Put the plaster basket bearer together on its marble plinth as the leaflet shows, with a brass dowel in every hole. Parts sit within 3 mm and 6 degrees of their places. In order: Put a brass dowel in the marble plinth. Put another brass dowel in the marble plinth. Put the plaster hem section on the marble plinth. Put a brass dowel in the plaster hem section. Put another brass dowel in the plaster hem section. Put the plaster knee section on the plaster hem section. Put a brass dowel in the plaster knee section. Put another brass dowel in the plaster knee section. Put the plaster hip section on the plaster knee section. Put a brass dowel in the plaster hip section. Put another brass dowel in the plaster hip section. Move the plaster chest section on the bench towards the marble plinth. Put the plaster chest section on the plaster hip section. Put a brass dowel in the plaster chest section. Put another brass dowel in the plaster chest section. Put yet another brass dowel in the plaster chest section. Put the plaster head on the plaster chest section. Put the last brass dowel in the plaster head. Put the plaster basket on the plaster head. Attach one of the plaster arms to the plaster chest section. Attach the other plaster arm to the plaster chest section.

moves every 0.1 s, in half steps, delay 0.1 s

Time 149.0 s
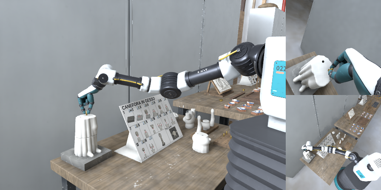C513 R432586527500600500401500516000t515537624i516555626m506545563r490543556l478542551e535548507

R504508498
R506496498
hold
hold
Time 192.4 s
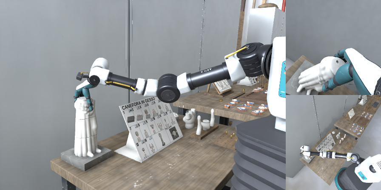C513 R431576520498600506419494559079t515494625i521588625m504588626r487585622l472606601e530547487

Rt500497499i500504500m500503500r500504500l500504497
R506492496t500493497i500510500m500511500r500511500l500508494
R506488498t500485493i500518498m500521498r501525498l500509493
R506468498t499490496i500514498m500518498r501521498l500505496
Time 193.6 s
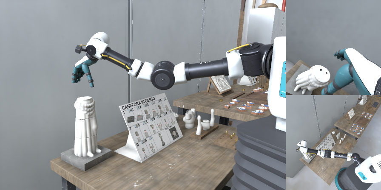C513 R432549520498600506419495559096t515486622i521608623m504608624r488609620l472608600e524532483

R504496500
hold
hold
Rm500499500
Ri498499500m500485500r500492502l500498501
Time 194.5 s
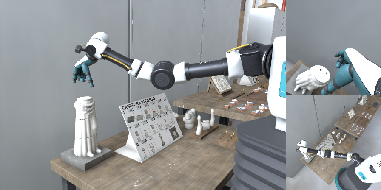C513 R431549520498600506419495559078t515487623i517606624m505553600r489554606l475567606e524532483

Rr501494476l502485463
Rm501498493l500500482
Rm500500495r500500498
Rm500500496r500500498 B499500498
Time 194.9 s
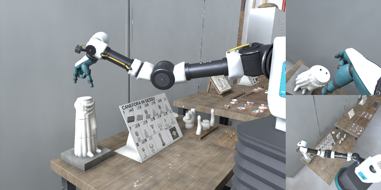C513 R431549520498600506419495559071t515488623i516604624m506543577r490540570l478539562e524532483

Rr500500498l501500499 B494500490
Rr500500498 B487500480
B481501469
B475502459
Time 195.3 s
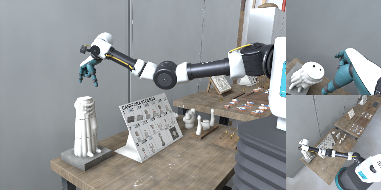C513 R438549530499600507422495562071t515488623i516604624m506543574r490540567l479539560e529532487

B469502450
B464502442
B461503436
B458504430
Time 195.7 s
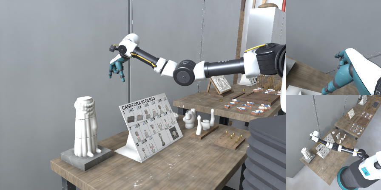C513 R472549566500600506433495574071t515488623i516604624m506543574r490540567l479539560e551533508

B454504425
B452504422
B452504422
B452505421
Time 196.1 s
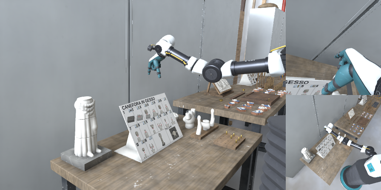C513 R527549605501600506452495587071t515488623i516604624m506543574r490540567l479539560e590532530

B454504424
B456504428
B459504432
B462503437
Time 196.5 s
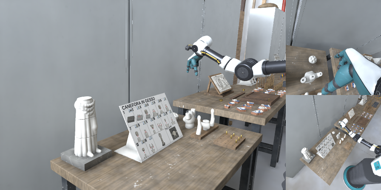C513 R590549631502600506473495596071t515488623i515604624m506543574r490540567l479539560e634532544

B466502444
B472502454
B477502463
B484501474
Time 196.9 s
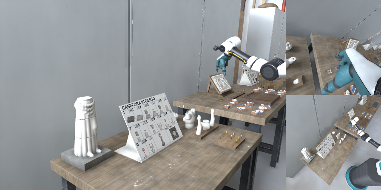C513 R637548641503600505488495599071t515488623i515604624m506543574r490540567l479539560e669532547

B490500483
hold
hold
hold
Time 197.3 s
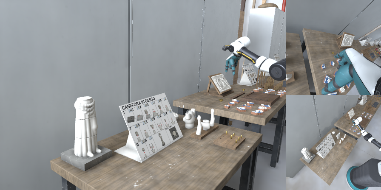C513 R650548642503600505493495600071t515488623i515604624m506543574r490540567l479539560e680532547

hold
hold
hold
hold
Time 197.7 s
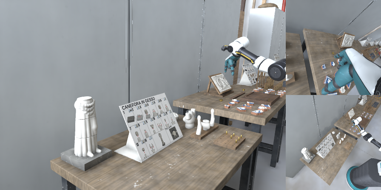C513 R648549642504600505493495600071t515488623i515604624m506543574r490540567l479539560e680532547

hold
hold
R493514484498498498500t500506501i499493501
R486534471496494498500t500512501i499488501
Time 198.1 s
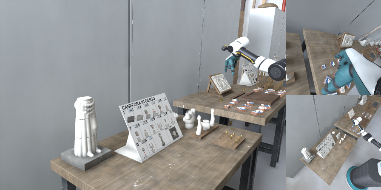C513 R648549642504600505492495600071t515488623i515604624m506543574r490540567l479539560e680532547

R478554461494490496500t500514501i500488500
R477562455494488496500t500513500
R475568448494486496500t500512500i500492499
R475572444494484496500t500513500i500487500
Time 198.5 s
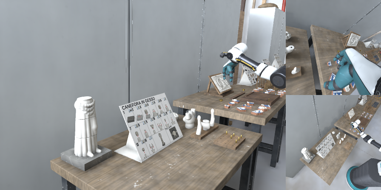C513 R644559635506600502486498599050t515502624i515590625m506543574r490540567l479539560e683542545

R477570443494484498500t500513500i500487500
R480572441494482498500t500511500i500488500
R482570441496482500500t500509500i500488500
R484570439498480500500t500508500i500490500
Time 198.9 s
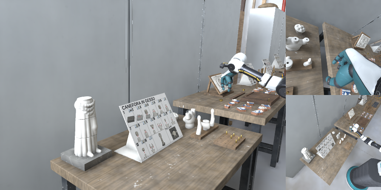C513 R639576622509600500473503596025t515519624i515574625m506543574r490540567l479539560e690554542

R486568435498480502500t500507500i500495500
R486566435498480502500t500503500i500497500
R488564433498480502500t500499500i500499500
R492564431498480502500t501505499i501493499m500500499r500501498l500500499
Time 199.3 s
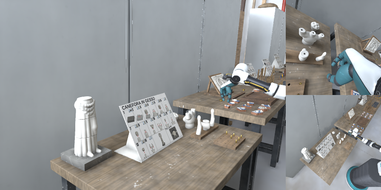C513 R636589611508600500462503592015t515526624i515568625m506543574r490540567l479539560e700564538

R496562430498480504500t500501500i500499500m500501500r500501499
R498562428498478504500t500507499i500494499m500500499r500500499
R502560426498478504500t499500500i499503500m500500501r500500501
R504558426498478504500l500500501
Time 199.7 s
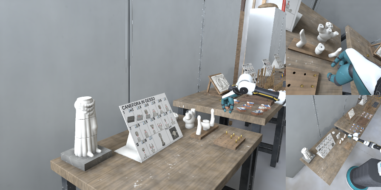C513 R635605595507600500447504584009t515529624i516563625m506544573r490540566l479539559e711571533

R507558424498478504500
R507554422500478504500
R509552422500478504500
R511550421500478504500
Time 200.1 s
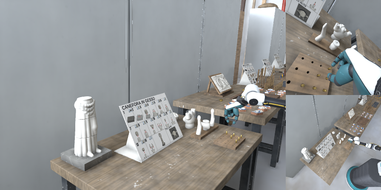C513 R636616582504600500436503576012t515528624i515566625m506543575r490540566l479539560e721577527

R513548425498478504500
R514546433498482506500
R511546451500486504500
R506546470500492502500
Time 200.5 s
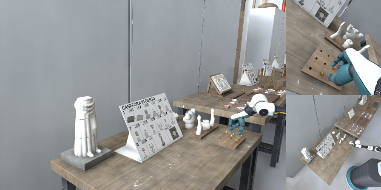C513 R638626567501600500425501566012t515528624i515566625m506543575r490540567l479539560e730581519

R501544486
R500540494
R500524498
hold
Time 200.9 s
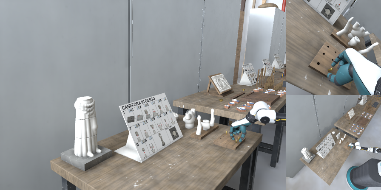C513 R639636563500600500423500563012t515528624i515566625m506543575r490540567l479539560e731585513

hold
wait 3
R498498502
R496498502
hold
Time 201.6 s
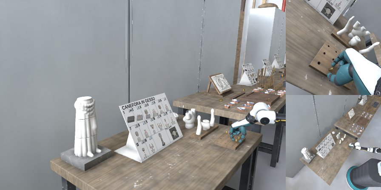C513 R639637563500600500423500563012t515528624i515566625m506543575r490540567l479539560e730585512

hold
hold
Rt500504500i500497500
R500498500
Rt500504500i500497500
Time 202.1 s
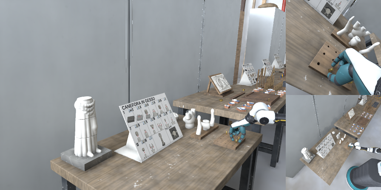C513 R639637564500600500423500563010t515529624i515565625m506543575r490540567l479539560e730585512

Rt500503500i500497500
R500496498t500503500i500497500
Rt500503500i500496500
Rt500503500i500496500
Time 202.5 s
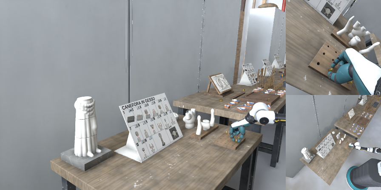C513 R639637564500600500423500563004t515533624i515561625m506543574r490540567l479539560e730585512

Rt500503500i500496500
Rt500503500i500496500
Rt500498500i500496500
Rt500499500i500498500
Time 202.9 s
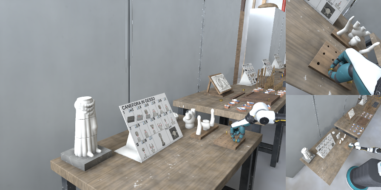C513 R639637564500600500423500563000t515536624i516557626m506543574r490540567l479539560e730585512

Rt501504499i501497499m500500499r500500499l500500499
Rt501510497i501493497m500500497r500500497l501500497
Rt501510497i502492497
Ri501491497m500500497r500500497
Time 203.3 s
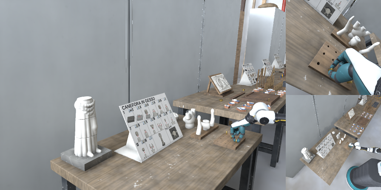C513 R639637564500600500423500563000t515537624i516556625m506544573r490540565l479539558e730585512

Rm500500497r500500497l501500497
Rm500500497
Rm500500497r500500497
Rm500500497r500500497l500500498
hold
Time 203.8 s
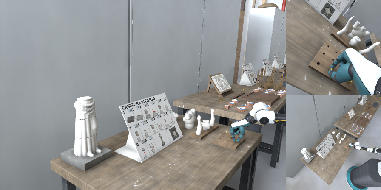C513 R639637564500600500423500563000t515537624i516555625m506544569r490540561l479539555e730585512

Rm500500497r500501497l500500498
hold
Rm500500497l500501498
hold
Rm500501498r499501499l500501499
hold
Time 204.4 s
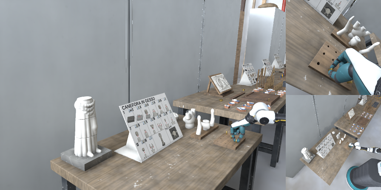C513 R639637564500600500423500563000t515537624i516555625m506544564r490541557l479540551e730585512

R500486498
R500470498r500502499l500501500
R498452500500502500500
R498440502500504500500
R496420508500510500500
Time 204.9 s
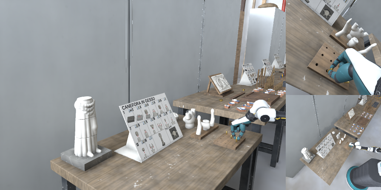C513 R639632564500600500423500564000t515537624i516555625m506545563r490543556l478541551e731584515

R493400512500518500500
R491386511500522500500
R493386510500522498500
R496398508500520498500
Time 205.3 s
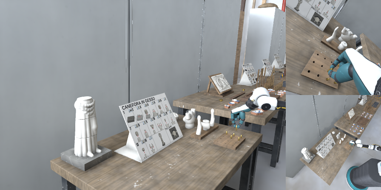C513 R638614566500600500430500572000t515537624i516555625m506545563r490543556l478541551e732577524

R498416504500516500500
R498448500500510500500
R500476500500504500500
hold
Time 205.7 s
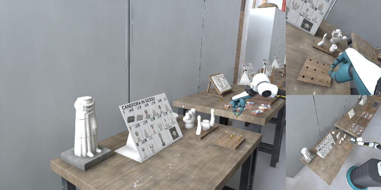C513 R637598567500600500439500579000t515537624i516555625m506545563r490543556l478541551e729571531

R500498498
hold
B501500501
B505500507
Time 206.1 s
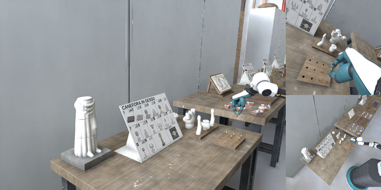C513 R638597567500600500439500579000t515537624i516555625m506545563r490543556l478541551e729570532

B511499517
B518499528
B525498538
B531498547
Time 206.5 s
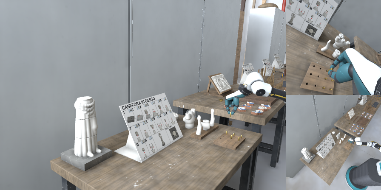C513 R624596565500600500434500575000t515537624i516555625m506545563r490543556l478541551e720570535

B536499556
B541499563
B545499569
B547499572
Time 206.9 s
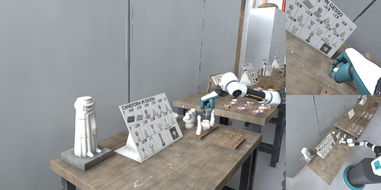C513 R591597557500600500424500565000t515537624i516555625m506545563r490543556l478541551e687571541

B549499576
B551499578
B551499578
B551499578
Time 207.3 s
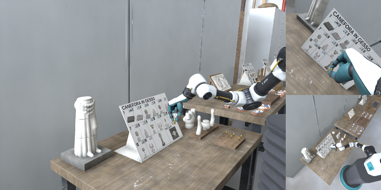C513 R538597531500600500410500543000t515537624i516555625m506545563r490543556l478541551e642571542

B549499576
B545499570
B542499565
B537499557
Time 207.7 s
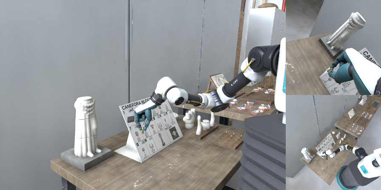C513 R499597498500600500402500522000t515537624i516555625m506545563r490543556l478541551e596571531

B533499550
B526499540
B520498530
B514499521
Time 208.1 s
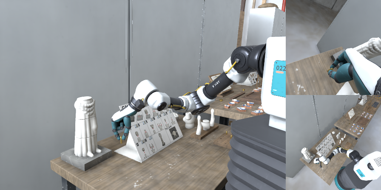C513 R480597475500600500400500509000t515537624i516555625m506545563r490543556l478541551e569570519

B506500510
hold
hold
hold
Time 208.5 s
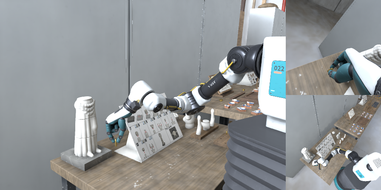C513 R476597468500600500400500505000t515537624i516555625m506545563r490543556l478541551e562570515

hold
hold
hold
hold
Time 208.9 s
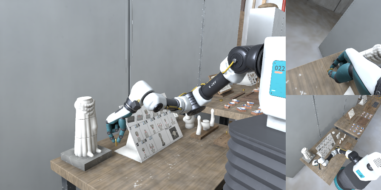C513 R476597468500600500400500505000t515537624i516555625m506545563r490543556l478541551e562570515

hold
R483482511502504498500
R464468524504510498500
R444448539504518496500
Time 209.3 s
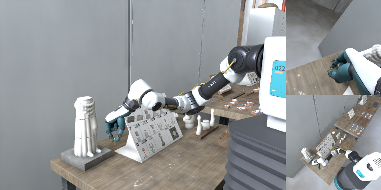C513 R473595470501600501400501507000t515537624i516555625m506545563r490543556l478541551e561570515

R435436548504522494500
R428422560502524496500
R428416566502524496500
R432414570500524498500
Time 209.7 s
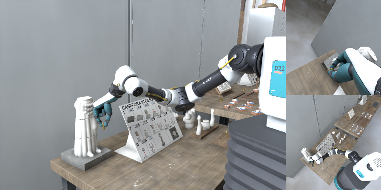C513 R460582481504600502403504522000t515537624i516555625m506545563r490543556l478541551e549564511

R435412572500524500500
R443410575500522500500
R449408577498522502500
R451414585498522504500
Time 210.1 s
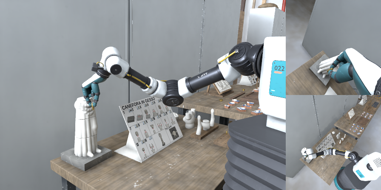C513 R446564496506600500407506537000t515537624i516555625m506545563r490543556l478541551e536556504

R452426593500522506500
R458450598502520508500t500508498
R464470598504518508500
R473494585504514506500
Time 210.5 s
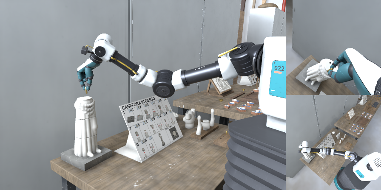C513 R436552515503600498414504551000t515537624i516555625m506545563r490543556l478541551e527544498

R482510563506510504500
R492526536
R499530514504502502500
R504522502502502502500
